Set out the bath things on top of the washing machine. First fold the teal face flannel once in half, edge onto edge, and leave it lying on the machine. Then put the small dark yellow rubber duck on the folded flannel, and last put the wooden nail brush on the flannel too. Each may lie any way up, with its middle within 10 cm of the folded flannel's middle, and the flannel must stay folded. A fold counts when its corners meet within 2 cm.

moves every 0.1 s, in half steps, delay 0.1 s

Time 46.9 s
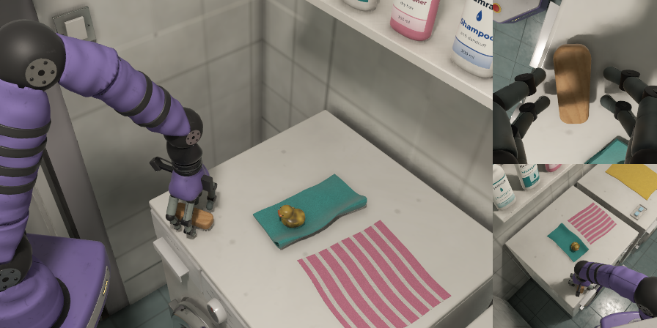C545 R471733438500600500544501590062t519461646i518539647m482538646r482461647e427608405

R500500500
Rt500503501i500497500m500497501r500503500
Rt500508501i500492500m500492501r500508500
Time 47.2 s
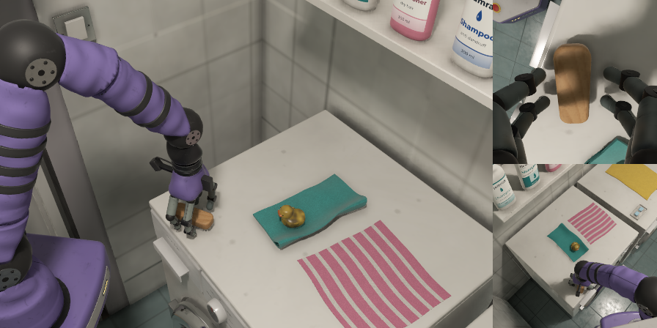C545 R471733438500600500544500590062t519461646i518539647m482538646r482461647e427608405

Rt500512500i500488500m500488500r500512500
Rt500513500i500488500m500488500r500512500
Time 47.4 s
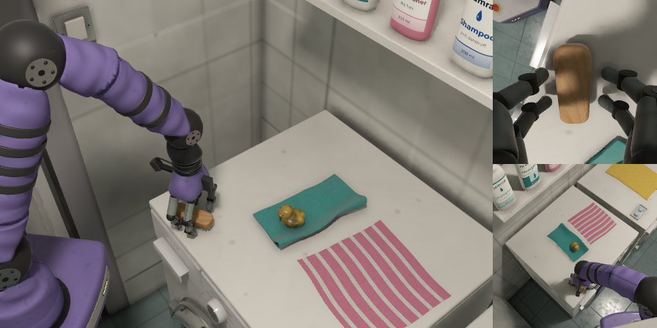C545 R471733438500600500544500590056t519464647i518537647m482536647r482463647e427608405

Rt500512500i500487500m500488500r500512500
Rt500503499i500495499m500496499r500504499
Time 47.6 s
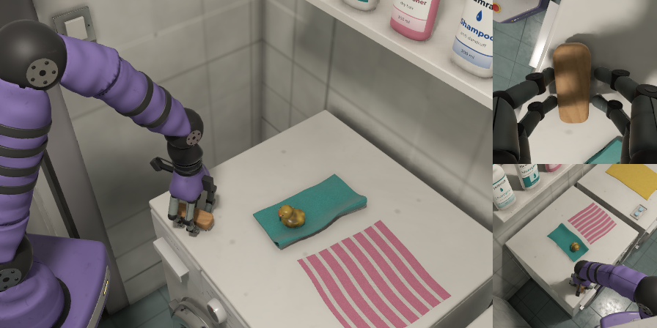C545 R472733438500600500544500590037t519475647i518527647m482527647r482473647e428608405

Rt500507498i500489497m500489497r500511497
Rt500512495i500482493m500482494r500517494
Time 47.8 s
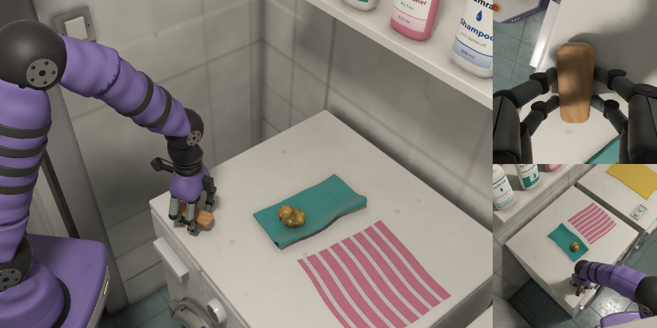C545 R472733438500600500544500590033t519476647i518525647m482524647r482475647e428608405

Rt500515495i500480493m500481493r500520493
Rt500514495
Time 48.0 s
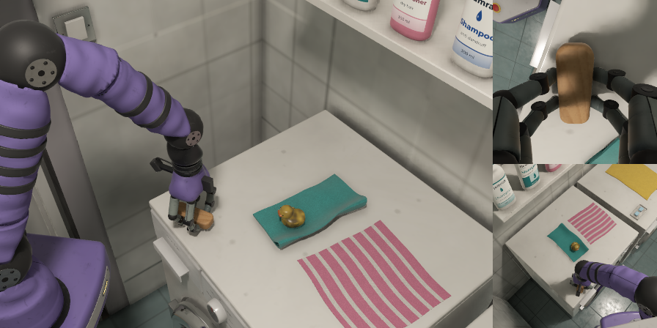C545 R472733438500600500544500590031t519477646i518524646m482523646r482476646e428608405

hold
Rm500482494
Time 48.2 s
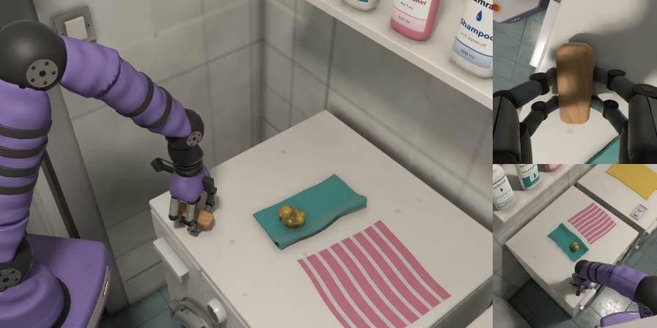C545 R472733437500600500544500590031t519477646i518524646m482523646r482476646e428608404

R495498503
R499498502
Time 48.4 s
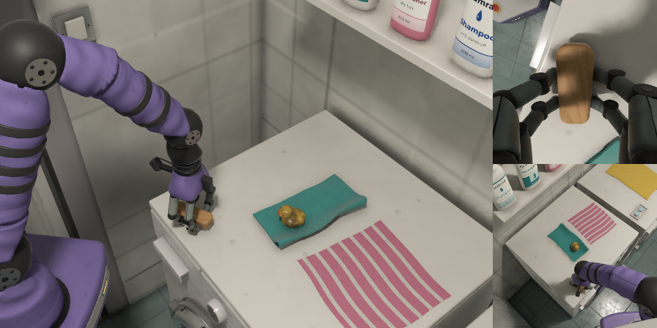C545 R471733438500600500544500590030t519477646i518524646m482523646r482476646e427608405

R501496498
R504484498
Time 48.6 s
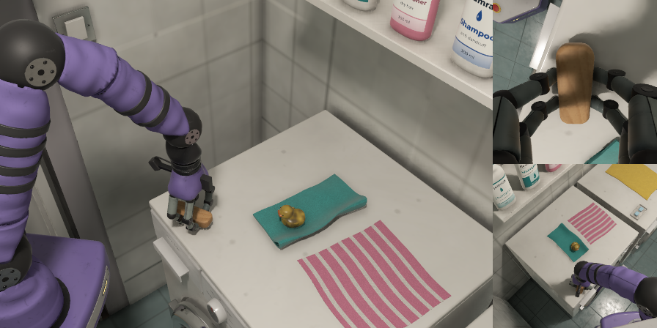C545 R471732438500600500544500590030t519477646i518524646m482523646r482476646e427608405

R506470499
R506452499
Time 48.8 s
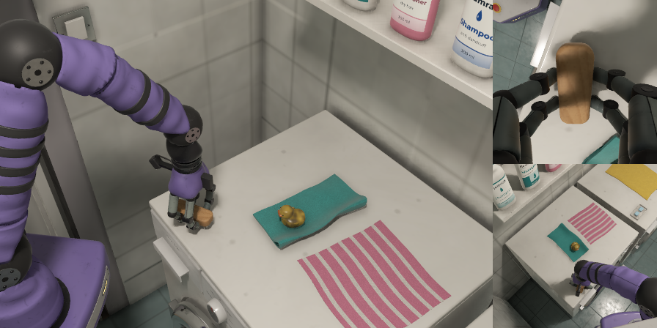C545 R472730438500600500544500590030t519477646i518524646m482523646r482476646e427607404

R510438500500498500500
R528428507500490500500
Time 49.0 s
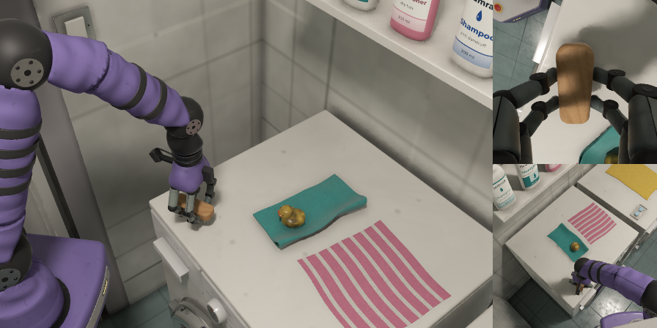C545 R472724438500600500544500590030t519477646i518524646m482523646r482476646e424606402

R553428511500482500500
R580450515500468500500
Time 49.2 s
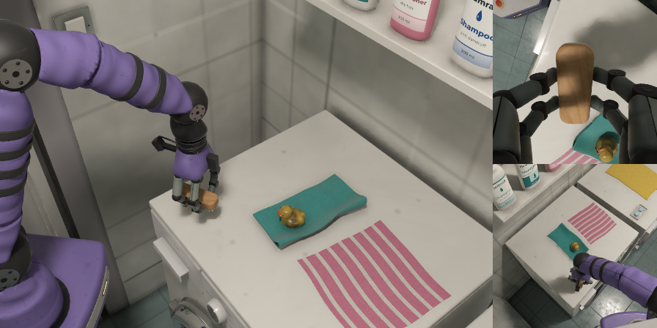C545 R476716439500600500539500592030t519477646i518524646m482523646r482476646e422604400

R600474518499454502500
R608492522499444502500
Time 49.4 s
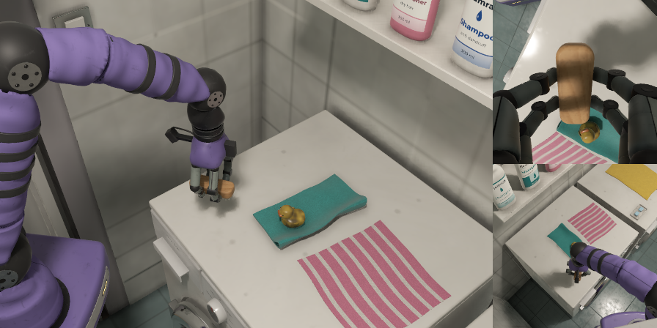C545 R483712440500600500530500595030t519477646i518524646m482523646r482476646e425606400

R608498522500438500500
R605500519501438498500
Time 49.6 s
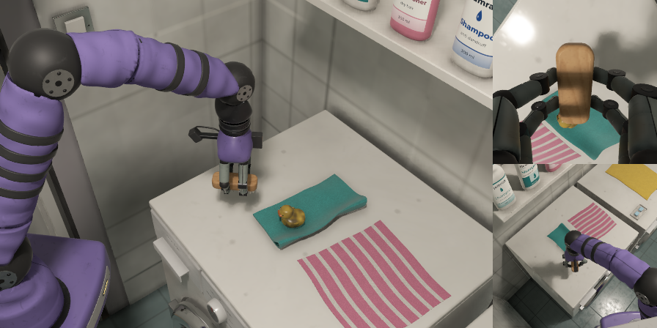C545 R498711443499600499504501600030t519477646i518524646m482523646r482476646e434610402

R603500521501438498500
R606500520501440498500
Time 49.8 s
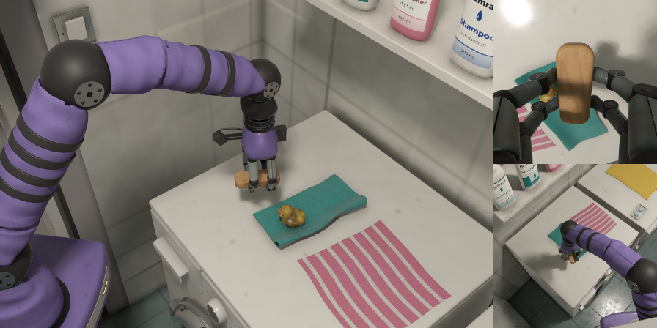C545 R507711444499600500486500599030t519477646i518524646m482523646r482476646e443615404

R609502520501442498500
R611506521501450498500
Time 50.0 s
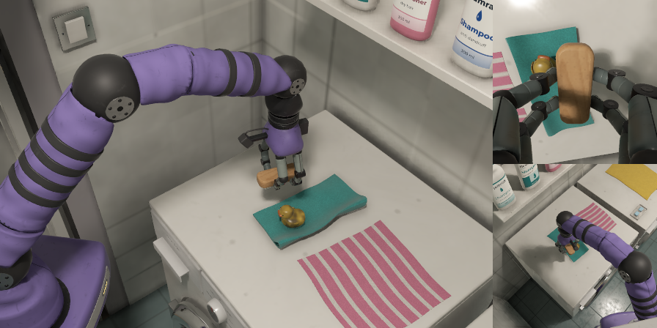C545 R522711447499600500458500591030t519477646i518524646m482523646r482476646e452622405

R605514522501462498500
R588536518500480497500
